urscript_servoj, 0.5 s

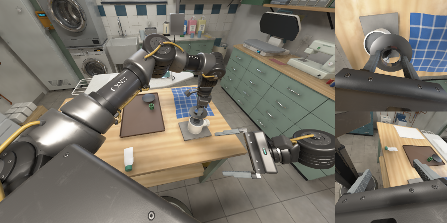R joints 57 40 -42 134 -64 19 -131, 345 -56 261, -26 85 -46, 78 46 42, 110. L joints 103 0 -118 63 -71 24 83, 623 79 147, 0 0 -100, 94 34 0, 56. Torso joints 805. Base. Camera 123 36 622, 62 31 -72, 45 -90 0
servoj([0.9945, 0.6960, -0.7389, 2.3345, -1.1212, 0.3374, -2.2834]) # right
rq_move(0) # right
servoj([1.8042, 0.0034, -2.0617, 1.0967, -1.2315, 0.4266, 1.4530]) # left
rq_move(126) # left
set_torso([0.805])
set_base([0.000, 0.000, 0.0000])

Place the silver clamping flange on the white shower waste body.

servoj([0.9938, 0.6971, -0.7387, 2.3332, -1.1211, 0.3389, -2.2855]) # right
servoj([1.7684, 0.0591, -1.9865, 1.3017, -1.2298, 0.2954, 1.6051]) # left
rq_move(153) # left
set_base([0.000, 0.000, -0.0004])
